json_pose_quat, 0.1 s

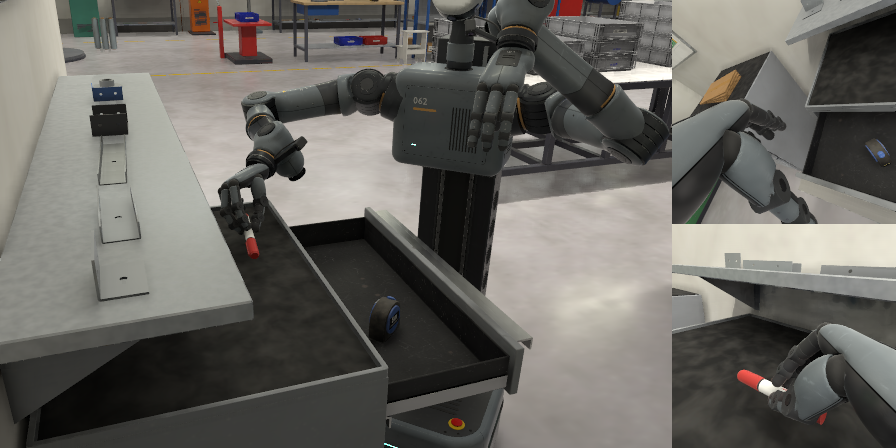R 669 -227 1024, 48 42 -77, 85 -45 28, 7, tips 18 33 124, 24 55 124, 6 58 125, -13 41 60. L 570 186 1235, 0 0 -100, -100 0 0, 96, tips 17 13 122, 29 -106 123, 6 -107 125, -18 -107 121. Camera 1558 365 1489, -83 -38 -40, -42 91 2
{"right": {"position": [0.669, -0.227, 1.024], "rotation": [0.042, -0.782, -0.525, -0.334], "gripper": 0.007, "thumb": [0.018, 0.033, 0.124], "index": [0.024, 0.055, 0.124], "middle": [0.006, 0.058, 0.125], "ring": [-0.013, 0.041, 0.060]}, "left": {"position": [0.570, 0.186, 1.235], "rotation": [0.000, -0.708, 0.707, 0.000], "gripper": 0.096, "thumb": [0.017, 0.013, 0.122], "index": [0.029, -0.106, 0.123], "middle": [0.006, -0.107, 0.125], "ring": [-0.018, -0.107, 0.121]}}

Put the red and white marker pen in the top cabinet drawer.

{"right": {"position": [0.644, -0.185, 1.023], "rotation": [0.091, -0.754, -0.573, -0.309], "gripper": 0.000, "thumb": [0.018, 0.039, 0.123], "index": [0.024, 0.055, 0.125], "middle": [0.006, 0.054, 0.122], "ring": [-0.014, 0.042, 0.059]}}
